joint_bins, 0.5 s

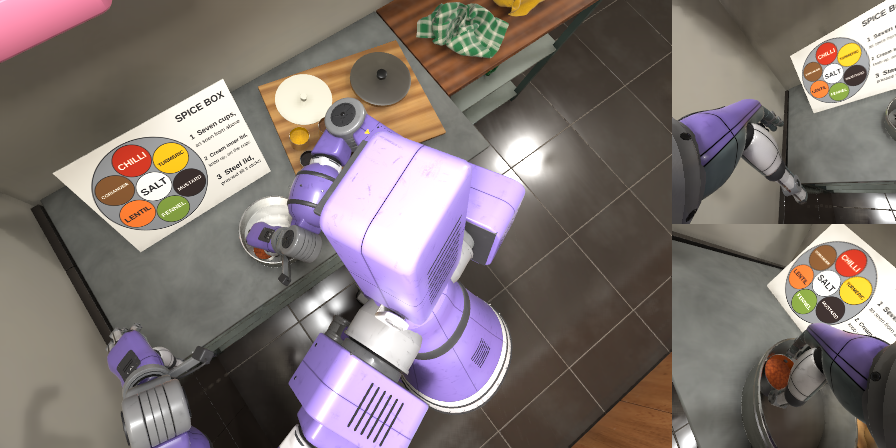R joints 99 20 -101 124 -151 92 -81, 398 39 59, 0 0 -100, 99 15 0, 34, tips 15 14 124, 15 80 125, 6 45 63, -10 43 56. L joints 48 84 15 134 84 -92 42, 391 317 325, 0 0 -100, -100 0 0, 96, tips 15 12 123, 21 -106 124, 4 -106 125, -13 -107 122. Torso joints 407. Base. Camera 180 131 1060, 9 -24 -97, -84 -54 5

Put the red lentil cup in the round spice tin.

125 127 124 124 123 125 129 48 128 128 128 128 128 128 128 128 128 128 128 128 128 128 128 128 128 128 128 255 128 128 128 128 128 128 128 128 128 128 128 128 128 128 128 128
